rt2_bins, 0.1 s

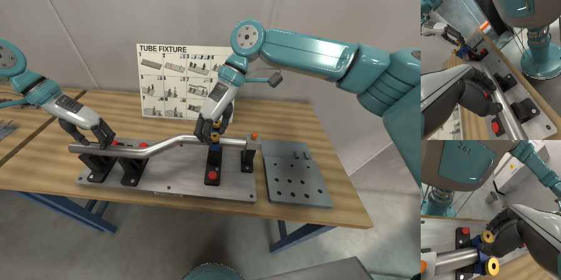R 443 -76 1028, 1 0 -100, -55 84 -1, 33, tips 15 23 124, 21 71 125, 4 71 125. L 487 250 1009, 3 17 -99, 19 97 17, 30, tips 15 -24 125, 24 -69 125, 6 -69 125. Base. Camera 154 -14 1337, 66 -11 -75, -17 -99 0

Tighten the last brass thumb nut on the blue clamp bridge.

0 128 128 128 127 128 169 196 128 128 128 128 128 128 128 128 128 128 128 128 128 128 128 171 128 128 128 128 128 128 128 128 128 128 128 128
